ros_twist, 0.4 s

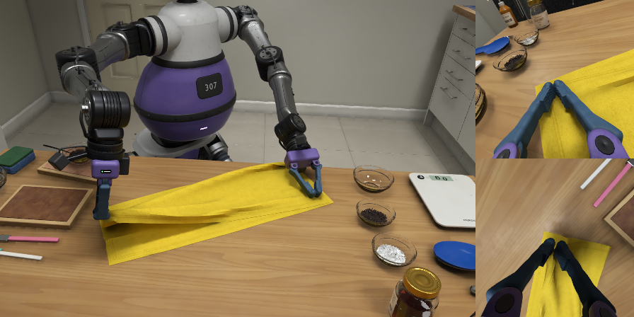R 612 -613 858, 8 -25 -96, -93 32 -16, 2. L 770 -126 768, 82 -39 -42, -44 -90 -1, 0. Camera 1231 -802 1356, -64 56 -53, 65 76 2

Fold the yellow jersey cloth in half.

right_twist: {linear: {x: -0.007, y: -0.008, z: -0.082}, angular: {x: -0.01, y: 0.00, z: 0.00}}
right_gripper: {position: 0.006}
left_twist: {linear: {x: 0.000, y: 0.000, z: 0.000}, angular: {x: 0.00, y: 0.00, z: 0.00}}
left_gripper: {position: 0.000}
